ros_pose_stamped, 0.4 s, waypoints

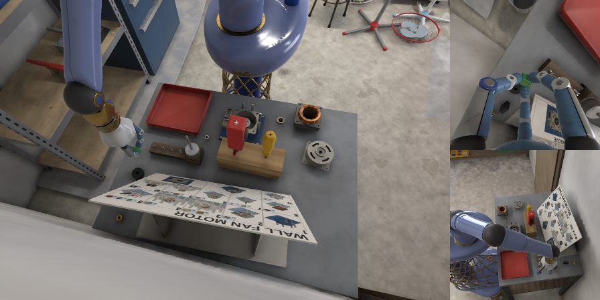R 530 -235 61, -1 1 -100, -14 99 1, 13, tips 0 -14 146, 14 7 146, -12 7 146. Base. Camera 760 140 688, -41 -14 -90, -23 97 -5
pose: {position: {x: 0.5303, y: -0.2347, z: 0.0609}, orientation: {x: 0.069, y: -0.998, z: -0.004, w: 0.003}}
gripper: {position: 0.0133}
thumb: {thumb_x: 0.0000, thumb_y: -0.0143, thumb_z: 0.1460}
index: {index_x: 0.0136, index_y: 0.0075, index_z: 0.1462}
middle: {middle_x: -0.0123, middle_y: 0.0070, middle_z: 0.1461}
base: {forward: 0.0000, left: 0.0000, turn_left: 0.000}

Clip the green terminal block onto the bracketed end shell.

pose: {position: {x: 0.4860, y: -0.1624, z: 0.0805}, orientation: {x: -0.178, y: -0.984, z: -0.023, w: 0.021}}
gripper: {position: 0.0001}
thumb: {thumb_x: 0.0000, thumb_y: -0.0097, thumb_z: 0.1435}
index: {index_x: 0.0069, index_y: 0.0037, index_z: 0.1426}
middle: {middle_x: -0.0055, middle_y: 0.0038, middle_z: 0.1428}
base: {forward: 0.0001, left: -0.0002, turn_left: 0.000}
